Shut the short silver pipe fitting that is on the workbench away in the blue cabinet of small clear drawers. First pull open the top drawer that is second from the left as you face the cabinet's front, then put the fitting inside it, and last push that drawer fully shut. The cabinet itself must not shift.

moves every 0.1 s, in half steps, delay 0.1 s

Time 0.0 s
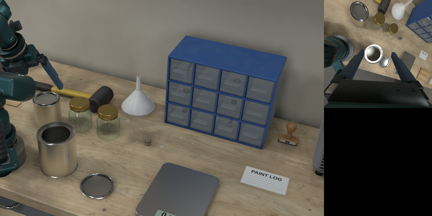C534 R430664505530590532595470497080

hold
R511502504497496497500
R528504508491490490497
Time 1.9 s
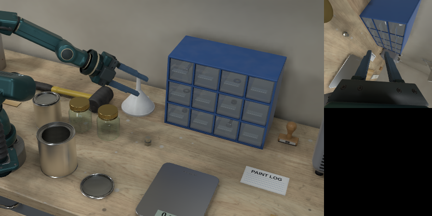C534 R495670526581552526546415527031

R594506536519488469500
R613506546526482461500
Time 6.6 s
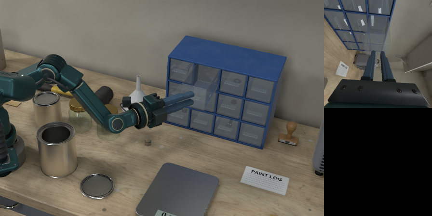C534 R528672517583500555500400500022

hold
R490500494
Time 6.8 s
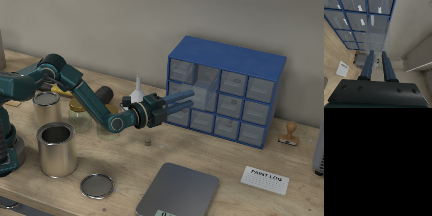C534 R528672517584500555500400500022

R473500482
R456510477488498501500
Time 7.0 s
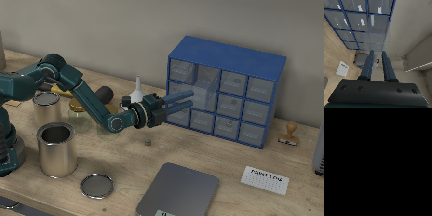C534 R526672516584500555500400500022

R445524484467498501500
R442540499447496502500
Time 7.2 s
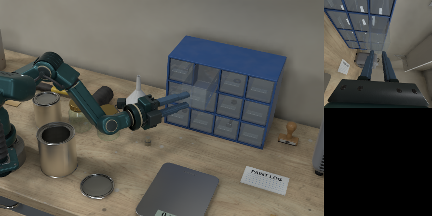C534 R522673514584503555500400506022

R447550512434492501500
R451554520426488501503
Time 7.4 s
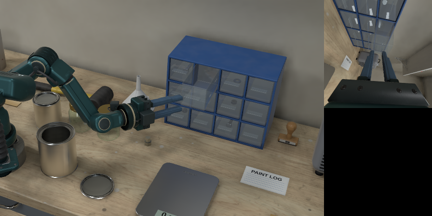C534 R518677514583513554500403523022

R454556525424484499500
R454554525423480497505
